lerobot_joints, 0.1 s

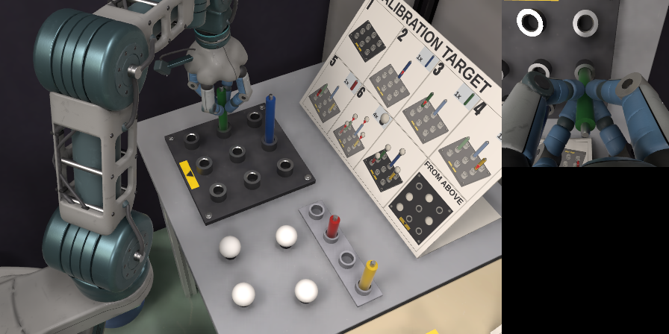R joints 62 -43 14 99 3 65 -5, 496 -287 102, 3 -3 -100, 95 -31 4, 11, tips 0 -14 156, 14 0 157, 0 15 157, -16 0 157. Torso joints 533. Base. Camera -207 -368 823, 60 2 -80, 3 -100 -1
{"j1.pos": 62.3, "j2.pos": -42.5, "j3.pos": 13.7, "j4.pos": 98.9, "j5.pos": 3.2, "j6.pos": 65.2, "j7.pos": -4.7, "grip.pos": 7, "thumb_x.pos": 0.0, "thumb_y.pos": -14.2, "thumb_z.pos": 156.4, "index_x.pos": 13.7, "index_y.pos": 0.0, "index_z.pos": 157.2, "middle_x.pos": 0.0, "middle_y.pos": 15.4, "middle_z.pos": 157.1, "ring_x.pos": -15.9, "ring_y.pos": 0.0, "ring_z.pos": 157.2, "t1.pos": 532.6, "forward.pos": 0.0, "left.pos": 0.0, "turn_left.pos": 0.0}

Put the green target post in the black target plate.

{"j1.pos": 62.6, "j2.pos": -42.9, "j3.pos": 14.0, "j4.pos": 99.5, "j5.pos": 3.0, "j6.pos": 64.3, "j7.pos": -4.4, "grip.pos": 0, "thumb_x.pos": 0.0, "thumb_y.pos": 11.8, "thumb_z.pos": 139.3, "index_x.pos": -27.3, "index_y.pos": 1.0, "index_z.pos": 122.2, "middle_x.pos": -1.0, "middle_y.pos": -26.6, "middle_z.pos": 121.2, "ring_x.pos": 26.0, "ring_y.pos": 1.0, "ring_z.pos": 122.2, "t1.pos": 532.6, "forward.pos": 0.2, "left.pos": 0.0, "turn_left.pos": 0.0}
